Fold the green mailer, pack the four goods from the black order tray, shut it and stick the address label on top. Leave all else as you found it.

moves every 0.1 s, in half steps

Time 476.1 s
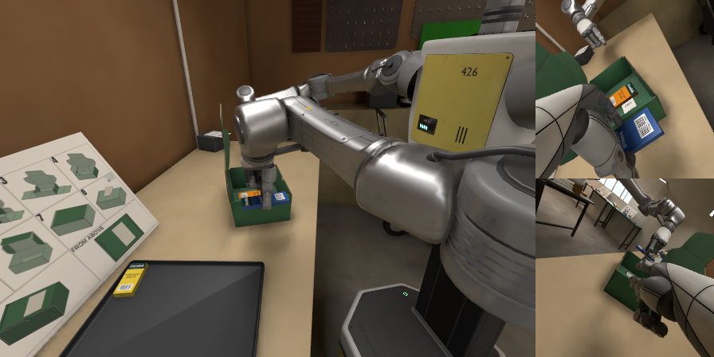C525 R486580488505597476517476405000t530605601i529655605m505537583r490534577e557532546 L494577385501600498517498402026t515479622i517421623m507452570r489455562e547529288

L493490576
L489490577
L488494581
L488500581
L488504581
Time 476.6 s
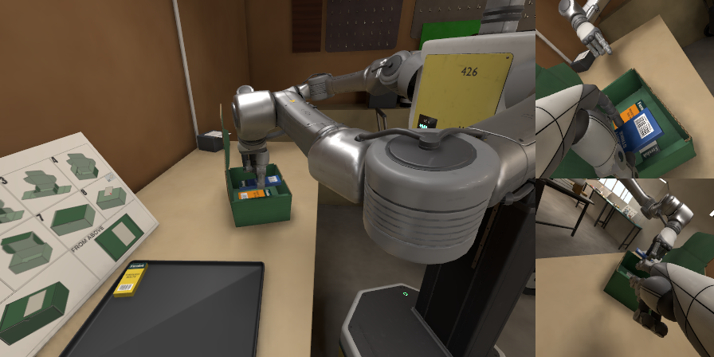C525 R486580488505597476517476405000t530605601i529655605m505537583r490534577e557532546 L490576407502600498517498402026t515479622i517421623m507452570r489455562e536530305

L488506581
L487512577e473504576
L488522573
L490534563
L495546548
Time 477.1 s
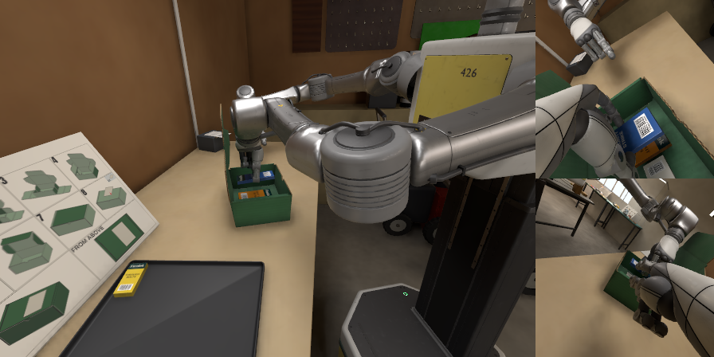C525 R486580488505597476517476405000t530605601i529655605m505537583r490534577e557532546 L486583427502600498517498401026t515479622i517421623m507452570r489455562e530532325

L499556524
L499558506
L500550498
L504536499
L504516501
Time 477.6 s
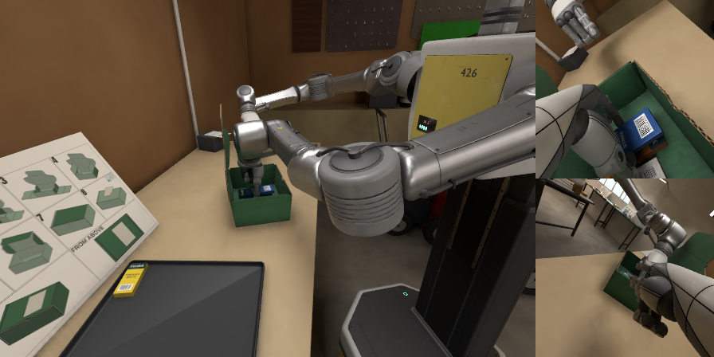C525 R486580488505597476517476405000t530605601i529655605m505537583r490534577e557532546 L486596430501600498517498402026t515479622i517421623m507452570r489455562e531541329

hold
hold
hold
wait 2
L501498496
L499498496
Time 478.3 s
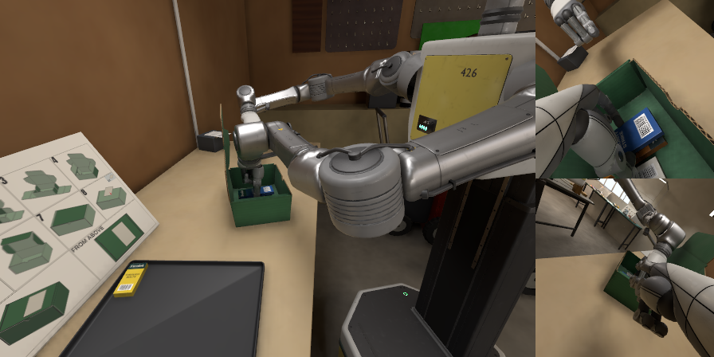C525 R486580488505597476517476405000t530605601i529655605m505537583r490534577e557532546 L485596429501600498517498402026t515479622i517421623m507452570r489455562e531541329

hold
hold
hold
L502498498
L502502500
L502504500
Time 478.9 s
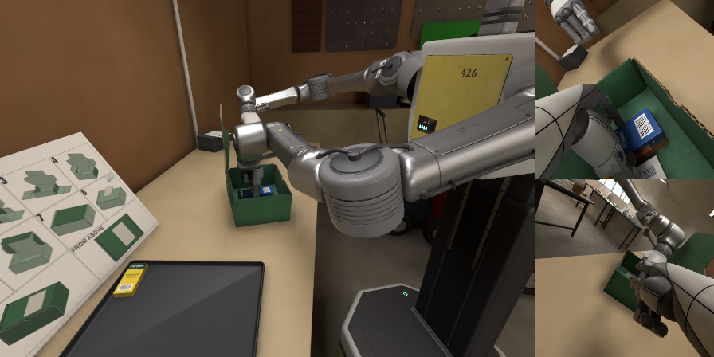C525 R486580488505597476517476405000t530605601i529655605m505537583r490534577e557532546 L485597429501600498517498402026t515479622i517421623m507452570r489455562e531542329

L502506498
L502504498
L502496498
hold
hold
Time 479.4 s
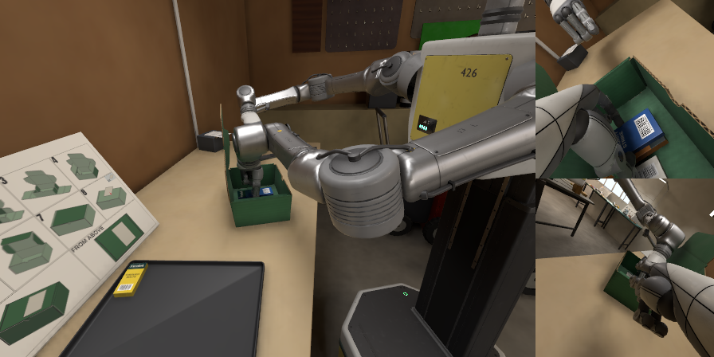C525 R486580488505597476517476405000t530605601i529655605m505537583r490534577e557532546 L485597430501600499517498402026t515479622i517422623m507452570r489455562e531542330

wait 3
L502498498i500503500r500499500
L502500498t500498500i500501500
Lt500501500i500500499r500501500
Li500499500r500501500
L502498498t500501500i500499500
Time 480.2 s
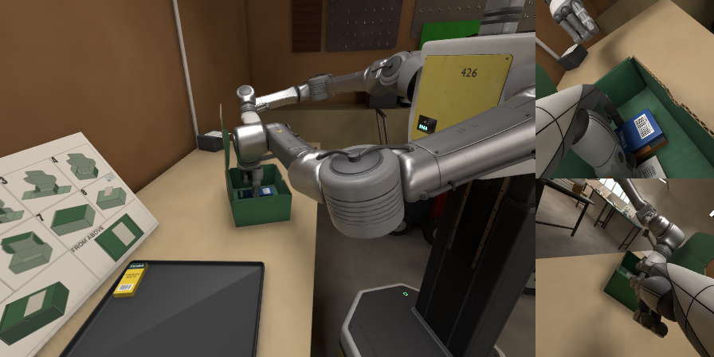C525 R486580488505597476517476405000t530605601i529655605m505537583r490534577e557532546 L485597430501600499517498402028t515480622i517421623m507452570r489455562e531542330

L502492498t500501500i500499500
L503474497t500501500i500498500
L506454493
L506438493m500501505r500501504
L507430489i500499500m500501507r500501506
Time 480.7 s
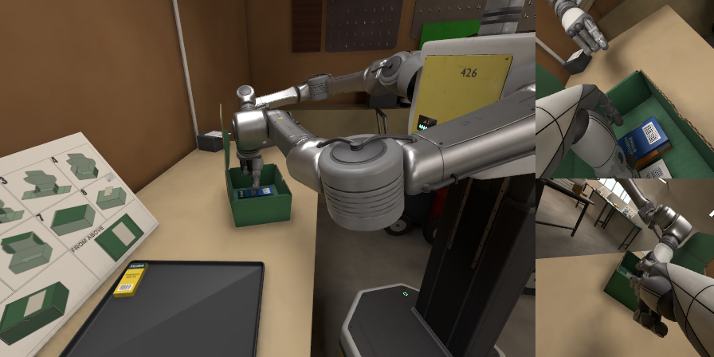C525 R486580488505597476517476405000t530605601i529655605m505537583r490534577e557532546 L485587429500600499517499402029t515481622i517419623m507453573r489456565e530538328

L510438463m500501508r500501506
L516452438i500499501m500500505r500500505
L519468422m500500503
L519480416500496498500
L517490414500494498500m500500501r500500501
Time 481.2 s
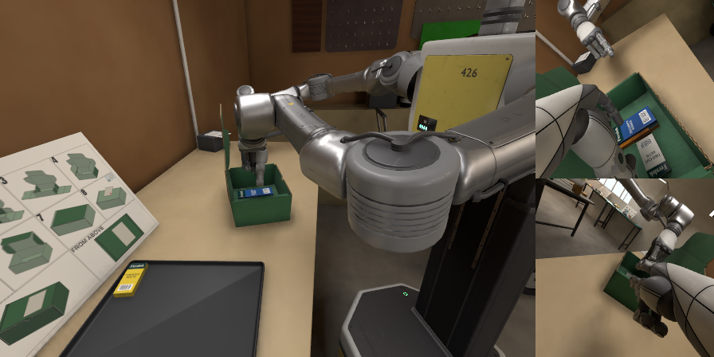C525 R486580487505597476517476405000t530605601i529655605m505537583r490534577e557532546 L489577411500600499519499402030t515481622i517417624m507453579r489456571e534532312

L515494413500494500500e531492427
L518496412500494500500
L520498412500492498500
L517496414500492498500
L513496415500492498500
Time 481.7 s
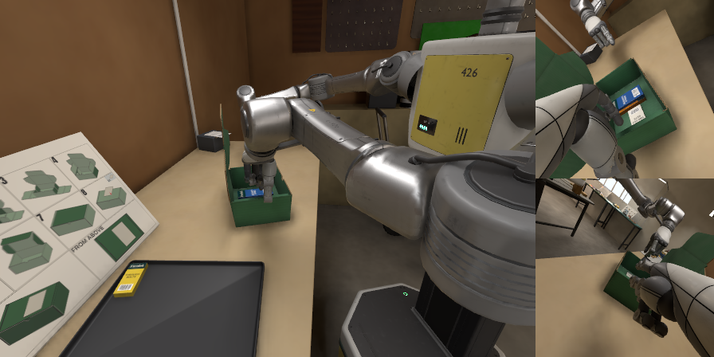C525 R486580488505597476517476405000t530605601i529655605m505537583r490534577e557532546 L494576387500600500526500403030t515481622i517417624m507453580r489456571e545531291

L505502423498484498500
L496508436497476497500
L488510444495472497500
L485510447495470497500
L483508447494468499500
